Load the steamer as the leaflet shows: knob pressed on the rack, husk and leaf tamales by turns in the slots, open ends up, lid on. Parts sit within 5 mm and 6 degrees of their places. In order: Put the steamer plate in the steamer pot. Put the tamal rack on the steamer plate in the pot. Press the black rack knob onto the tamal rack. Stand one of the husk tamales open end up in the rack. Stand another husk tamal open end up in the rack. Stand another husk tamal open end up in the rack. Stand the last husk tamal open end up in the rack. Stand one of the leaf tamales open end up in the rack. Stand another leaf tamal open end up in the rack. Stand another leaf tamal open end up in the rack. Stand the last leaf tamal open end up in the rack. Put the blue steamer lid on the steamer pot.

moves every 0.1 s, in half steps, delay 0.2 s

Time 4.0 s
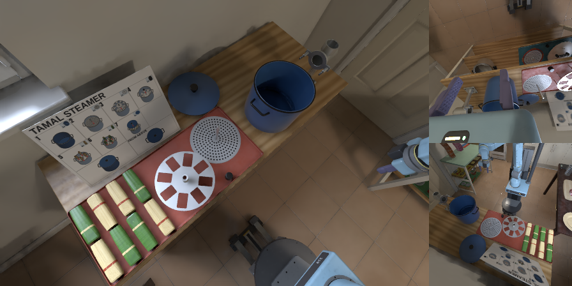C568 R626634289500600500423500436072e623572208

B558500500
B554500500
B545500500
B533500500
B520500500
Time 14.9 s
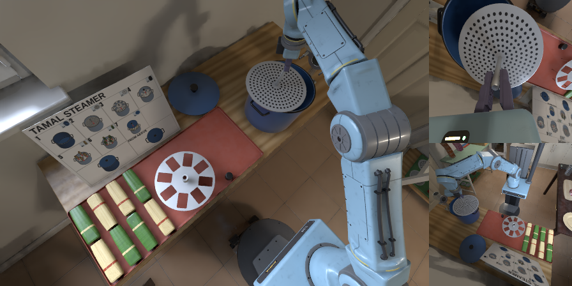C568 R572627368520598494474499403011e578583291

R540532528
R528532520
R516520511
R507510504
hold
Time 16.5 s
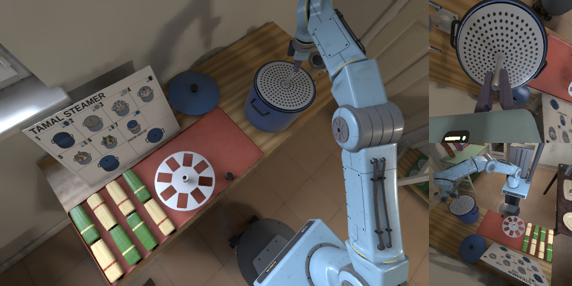C568 R582637374521598494474499403011e584589297

R500504500
hold
hold
hold
R501504498
R500514500
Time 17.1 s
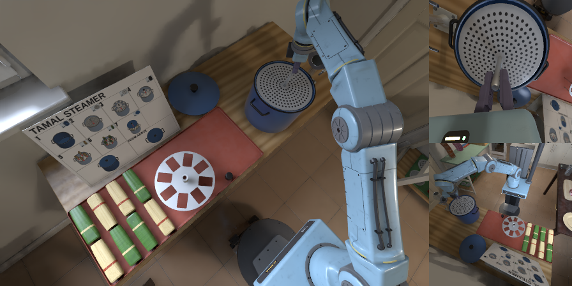C568 R582638375520598494474499403011e583589297

R500528500
R500540500
R501546498e490504499
R501548498
R501548498
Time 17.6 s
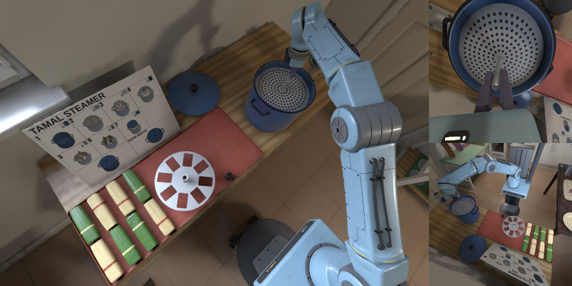C568 R582647374520598494474499403011e582589297

R500548500
R498548499
R500550500
R500548500
R501546498
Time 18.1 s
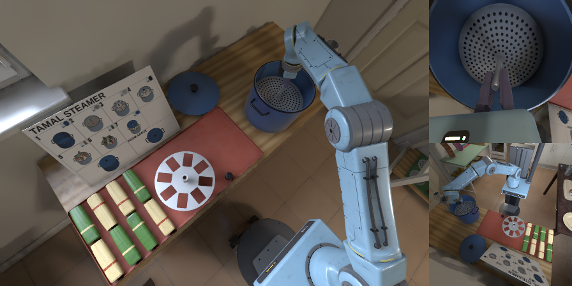C568 R582659374521598494474499403011e581592298

R501546498
R500542500
R499532502
R500520500
hold
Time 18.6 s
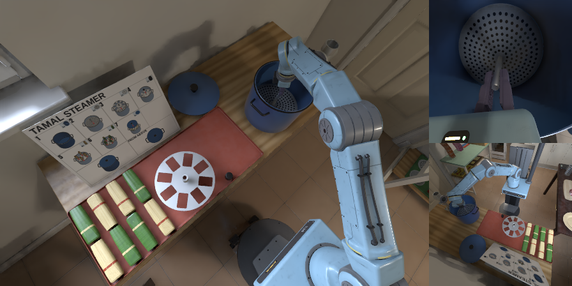C568 R582672374520598494474499403011e581596300

hold
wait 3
R498500499
hold
R500504500
R500504500
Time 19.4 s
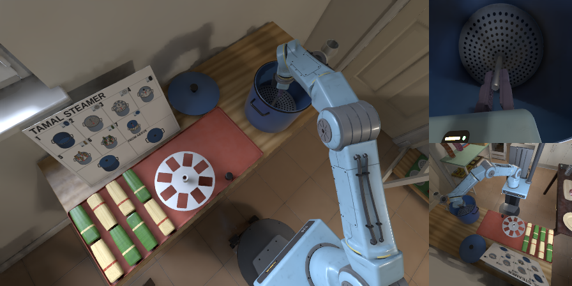C568 R582674374520598494474499403011e581597301

R500506500
R500504500
R500504500
R500504500
R498506499
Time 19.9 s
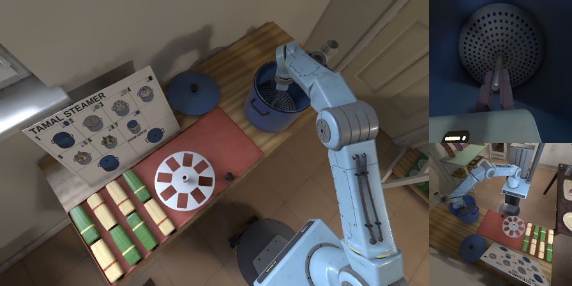C568 R582675374521598494474499403011e580598301

R500506500
R500506500
R500506500
R500506500
R500498500
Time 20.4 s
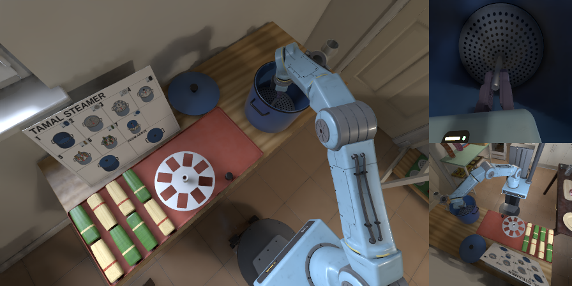C568 R582677374521598494474499403011e580599302

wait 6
R498500501
R498500501500500500514
R500500500
hold
hold
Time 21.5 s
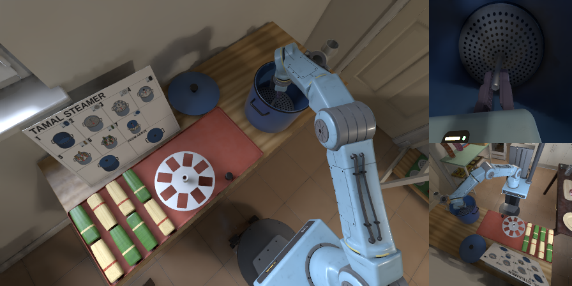C568 R582677375521598494474500403016e580599302

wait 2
R499496498500500500505
R499488496500500500509
R500474494
R500464494500500500506
R499460496
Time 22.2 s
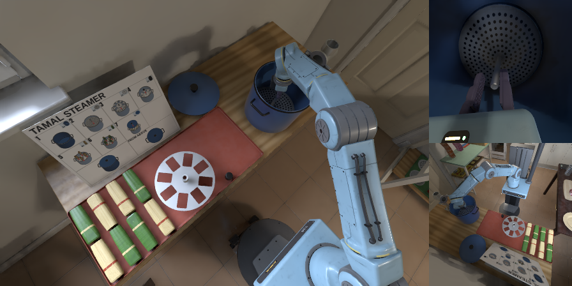C568 R582676374521598494474499403033e580598301

R501462498
R502470501
R500480500
R500492500
hold
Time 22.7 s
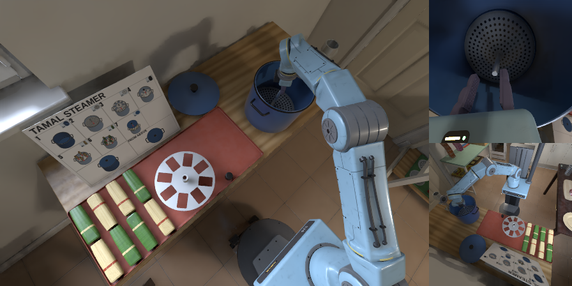C568 R582667373520598494474500403039e581593299

hold
hold
R499488498
R495474495
R487456488
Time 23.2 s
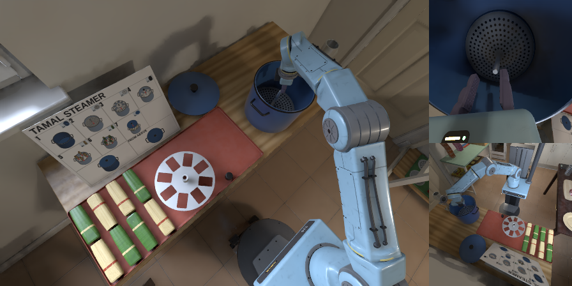C568 R582665373520598494474499403039e581592298

R479444479
R466448467
R454464458
R444478449
R437484443
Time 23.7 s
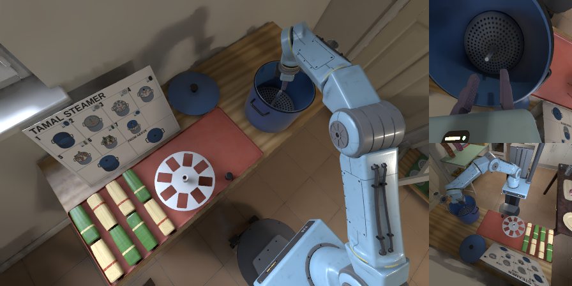C568 R576653367520598494474500403039e579585293

R436488440
R434490440
R436492440
R435496442
R433504442
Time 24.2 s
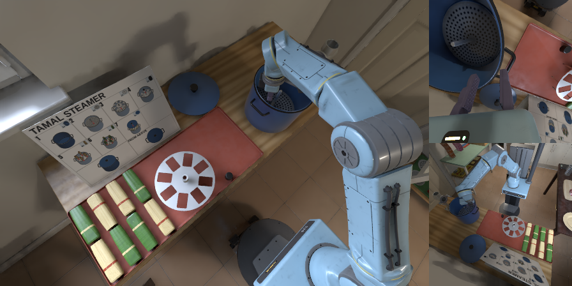C568 R557650350521598494474500403039e570574279

R433510442500500500503
R435514442
R438516441
R440518441
R437520443
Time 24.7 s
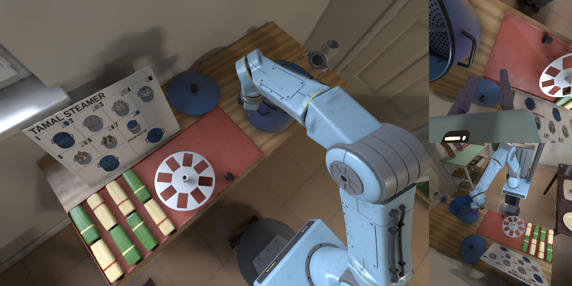C568 R541652336521598495474500403042e564570272

R437520443e465500469
R438520441e464502467
R436518440
R435520442
R435520442
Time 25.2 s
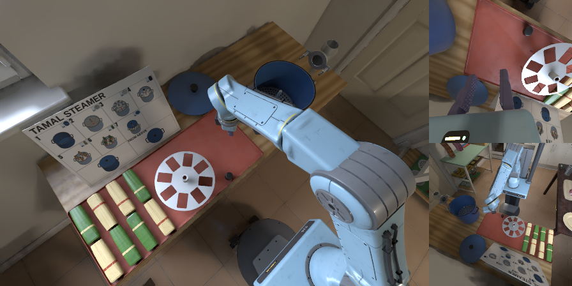C568 R524657320520598494474500403042e555570263

R437520443500500500503
R438520441
R436520440
R436520440
R437522443
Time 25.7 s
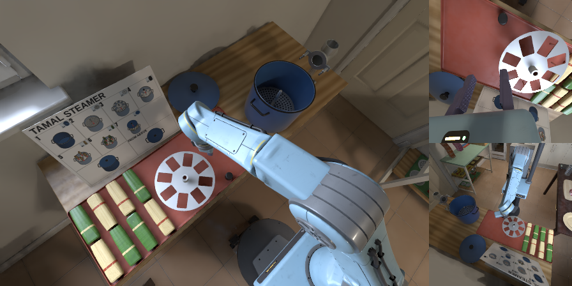C568 R505663302521598494474500403045e545573255

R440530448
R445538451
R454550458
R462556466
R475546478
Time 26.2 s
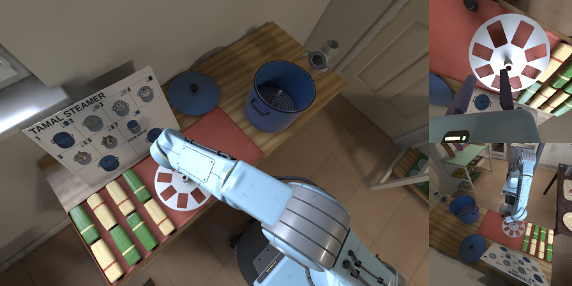C568 R491671289521598494474500403045e537578250

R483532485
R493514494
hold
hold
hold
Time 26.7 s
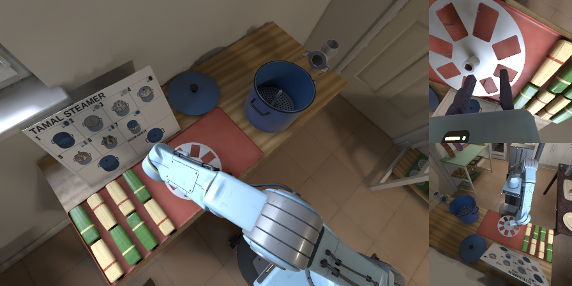C568 R486680285521598494474500403045e531584249

hold
R503502505
R507502512
R517504521
R523504529
R524504534
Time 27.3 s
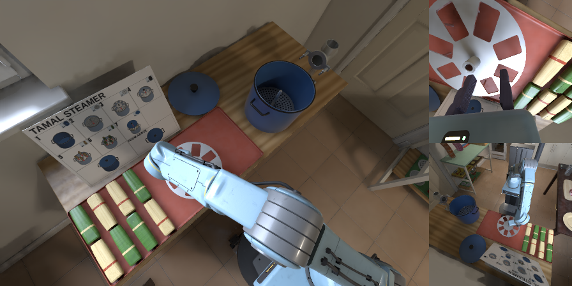C568 R487680286521598494474500403045e531584250

R521506535500500500497
R517516528
R514526518500500500493
R507536512
R504538509
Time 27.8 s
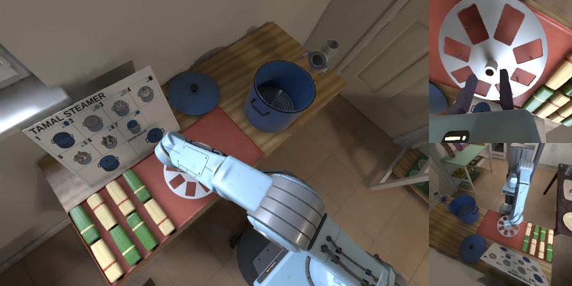C568 R493683295520598494474500403040e533585255

R502530507
R501518502
R500508500
R500502500500500500497
hold
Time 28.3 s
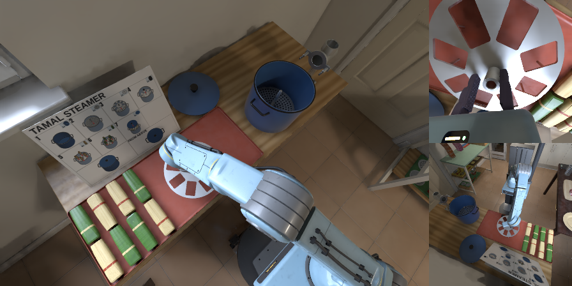C568 R493690296521598494474500403037e532590258

hold
hold
hold
R500500500500500500466
hold
hold
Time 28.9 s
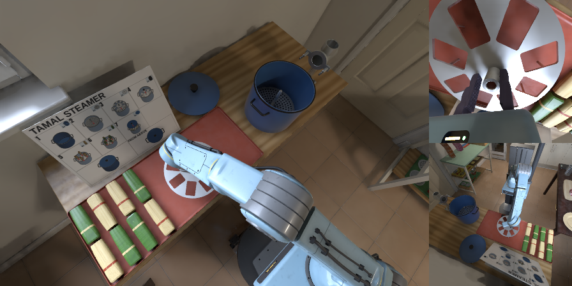C568 R493690296521598494474500403032e532590258

hold
hold
hold
R500490500e498494491
R500476500
R503452503
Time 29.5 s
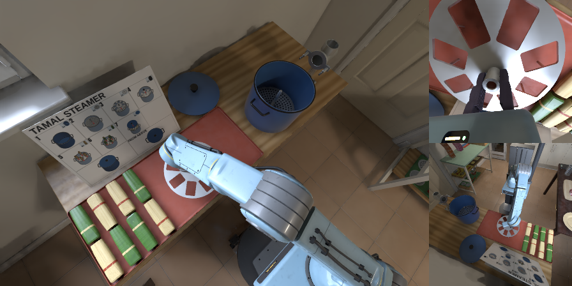C568 R493690296521598494474500403023e532590258

R506434508
R515426515
R522426519
R527430522
R528428525
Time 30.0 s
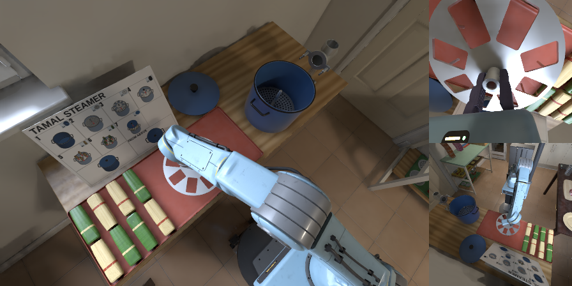C568 R495677298520598494474500403023e536582255

R529430523
R531434523
R534438528
R540442534
R546452542
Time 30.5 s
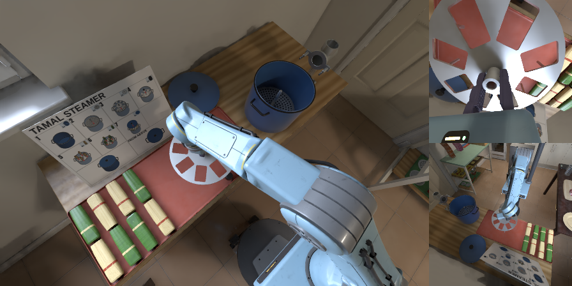C568 R503658304520598494474500403023e544573255

R550460545
R553466548500498500500
R553466546
R553466546
R553466546
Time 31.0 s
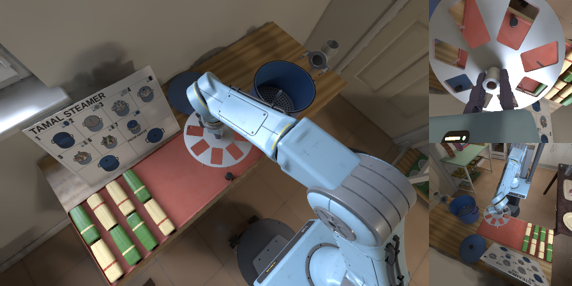C568 R515646315520598494475499403023e553568259

R553466546
R555468547500498500500
R557472549
R558480552
R558488554
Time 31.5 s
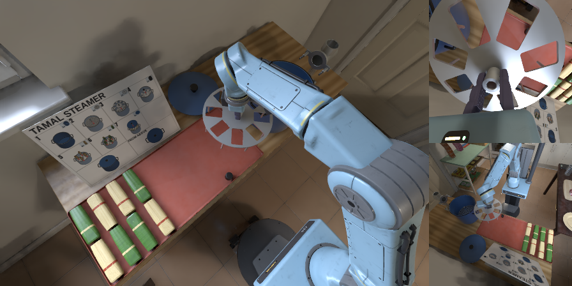C568 R530637328520598494476499403023e561566264

R556496553
R556498551
R558500552
R560500554
R560498554
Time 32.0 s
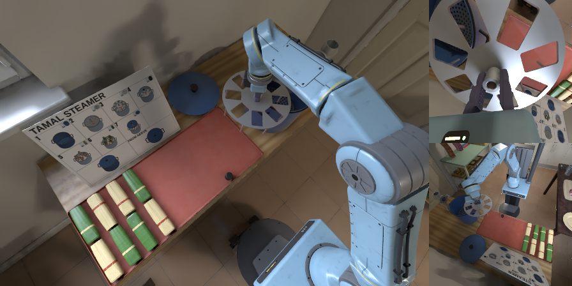C568 R545634342520598494476499403023e567568272

R558498552
R558498552
R560498552
R561498550
R561500550
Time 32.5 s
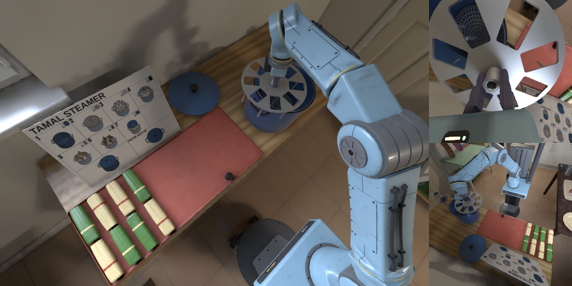C568 R562634357520598494476499403023e574574282

R559502550
R548514543
R540530534
R525552524
R515568515
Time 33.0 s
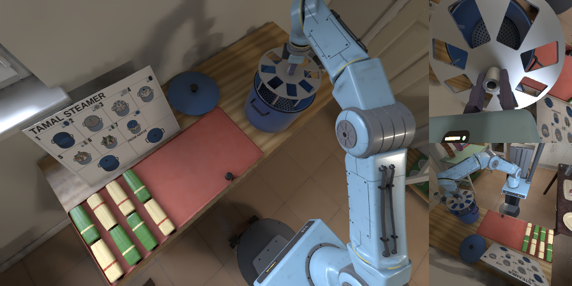C568 R577635370520598494476499403023e581584293

R505574505e492516508
R502578501e490516507
R500574500e492518508
R500568500
R500550500
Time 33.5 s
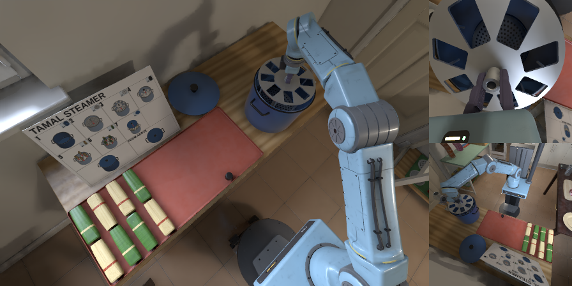C568 R581655374520598494476499403023e581591298

R498536499
R498514499
hold
hold
R498512499
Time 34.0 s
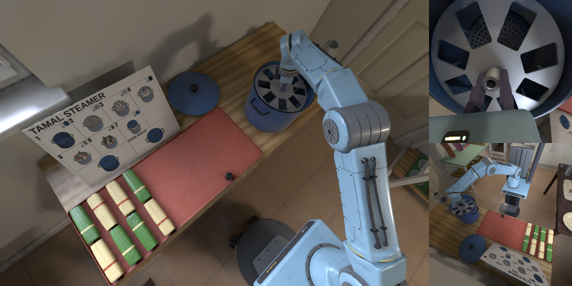C568 R581664374521598495476501403023e581593298

R498510501
R498504499
R498498499
R498494499498500499500
R500492500499500496500
R502494501500500492500
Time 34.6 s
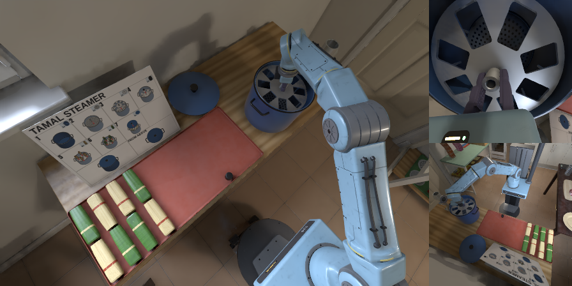C568 R581663374521598494476499403023e581593298

R502494501498500491500
R502496499496498491500
R501498498496498491500
R501498498498500491500
hold
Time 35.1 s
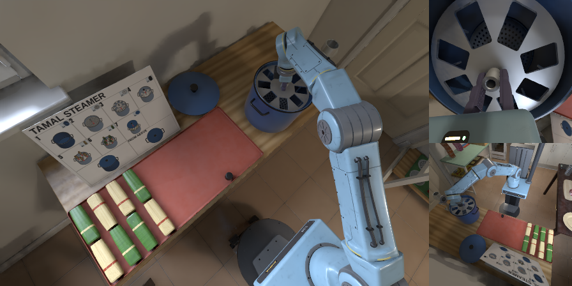C568 R581662374528596493477499403023e579594299

hold
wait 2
R502500501
R504504501
R504506501
R502508501
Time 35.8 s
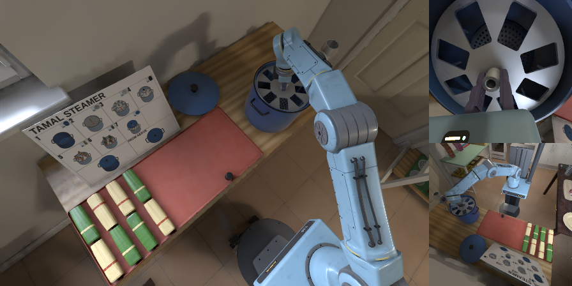C568 R582662373531595492476500403023e577595299

R500510500
R500510500
R500510500
R500510500501500498500
R500510500
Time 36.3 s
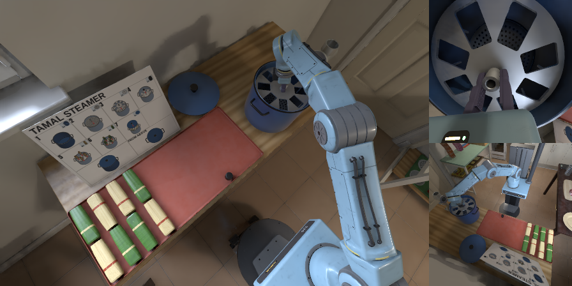C568 R582665374531595492476499403023e577596299

R500510500
R501510498
R501510498
R500510500
R500510500
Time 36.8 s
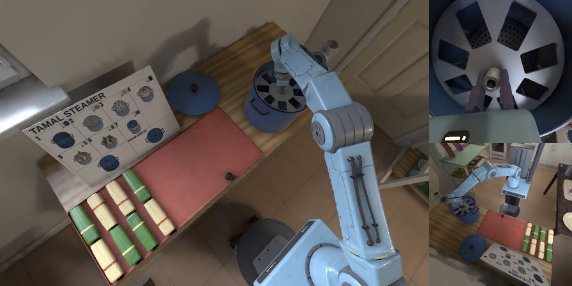C568 R582668374532595492476500403023e577597300

R500510500
R500508500
R500508500
R500510500
R500510500
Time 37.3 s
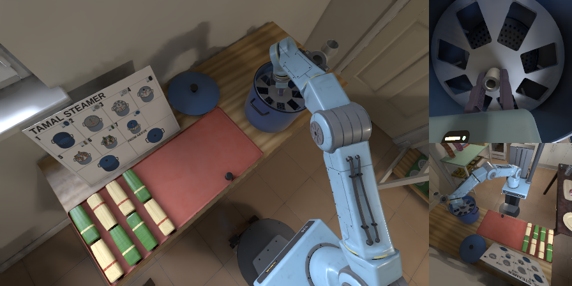C568 R582671374531595492476500403023e577599300

R500510500
R500510500
R500510500
R500510500
R502510501
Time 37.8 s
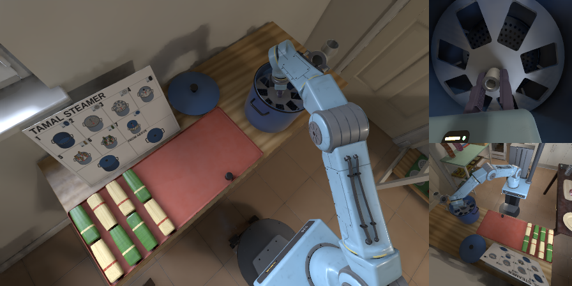C568 R582674374531595492476500403023e577600301

R500510500
R500508500
R500510500
R500510500
R500510500
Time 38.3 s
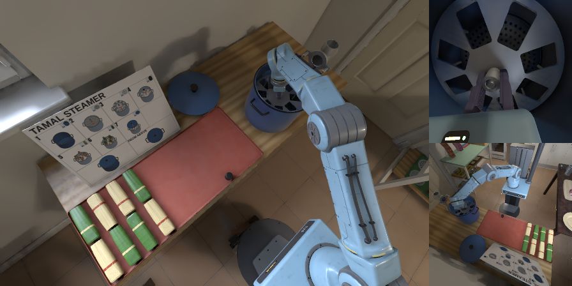C568 R582677374532595492476500403023e576601301

R500510500
R500510500
R500510500
R500510500
R500510500
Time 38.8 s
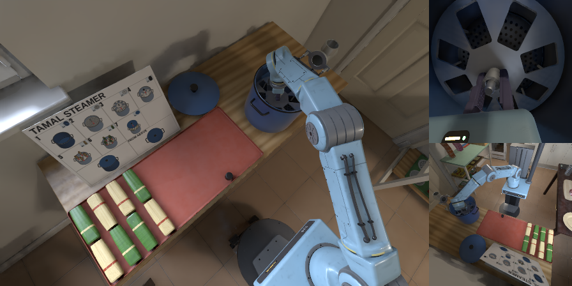C568 R582680374532595492476500403023e576603302

R500510500
R500498500
hold
hold
hold
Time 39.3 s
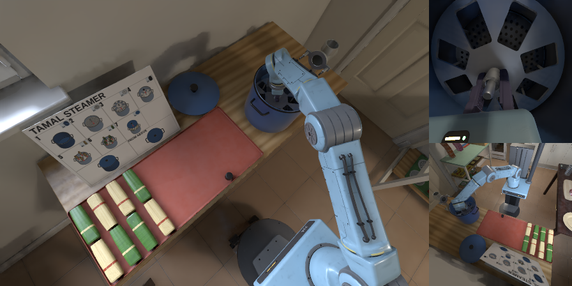C568 R582682374532595492476500403023e576604302

hold
hold
hold
R500500500500500500515
R500500500500500500512
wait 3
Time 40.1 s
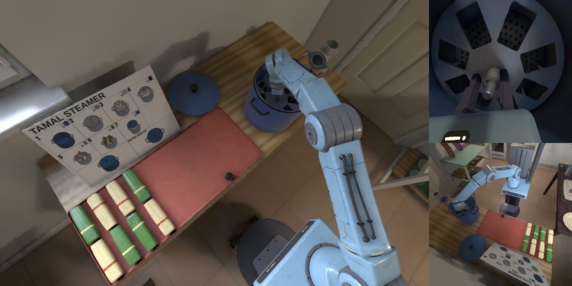C568 R582682374531595492476500403035e576603302

hold
R499496498500500500503
R499492496500500500505
R499482496
R499474498
R499470498
R500468500500500500506
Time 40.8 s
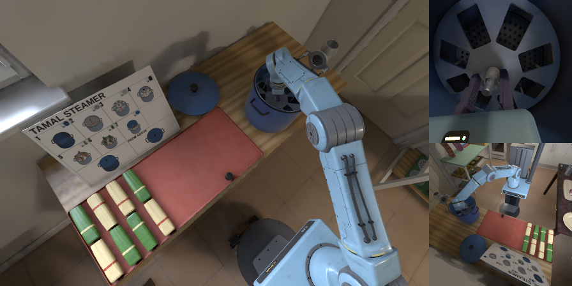C568 R582679373531595492476500403035e576601301

R500466500
R500470500
R500478500
R500486500
R500492500
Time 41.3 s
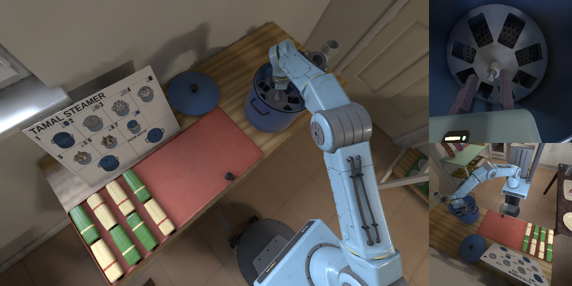C568 R582671373531595492476500403042e577598300

hold
hold
hold
R499488498499500502500
R497472497500502506500
R492448492503502511500
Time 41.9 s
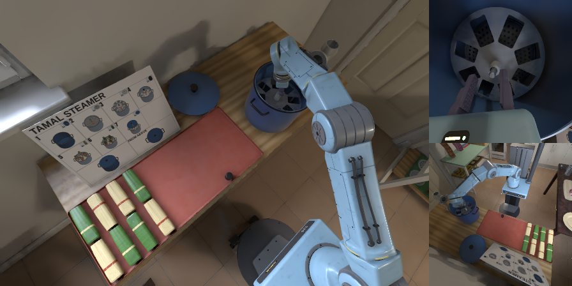C568 R582669373531595492476500403042e577596299

R488436484505502512500
R479438471503502511500
R472454459502502509500
R464474442
R459486430499500502500
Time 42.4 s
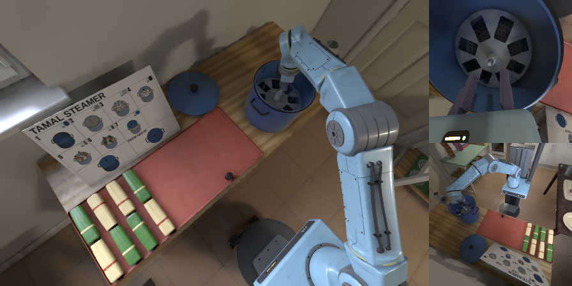C568 R578655368522597494475500403042e579583292

R455494425499500502500
R455496425
R453496422
R453498422
R455502425
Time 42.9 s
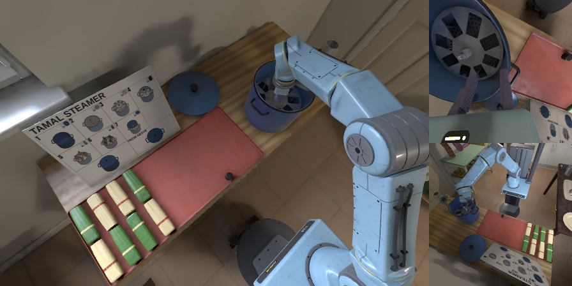C568 R568652351520598494474500403042e575571280

R455508425
R456522427
R457534430500500500503
R459544432
R458548434
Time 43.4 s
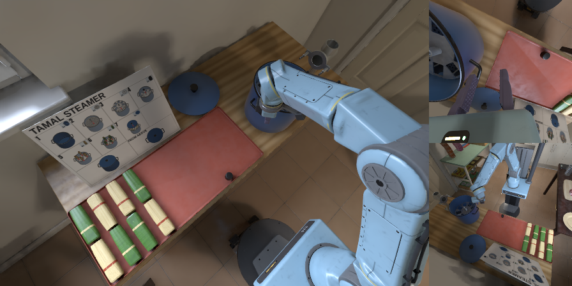C568 R555655328520598494474500403042e569562265

R459550439e466506480
R457550438500500500503e462508481
R459548439
R462550437
R461552439
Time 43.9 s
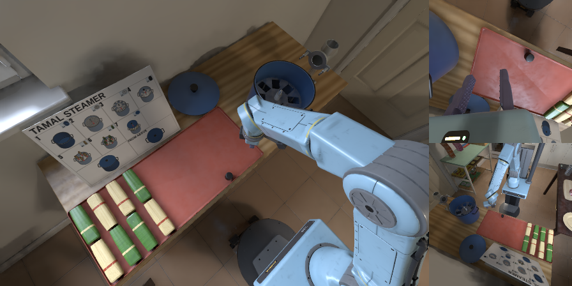C568 R544667312520598495474500403048e563563261

R461552441
R465556447
R469564454498500499503
R476570468
R481574478
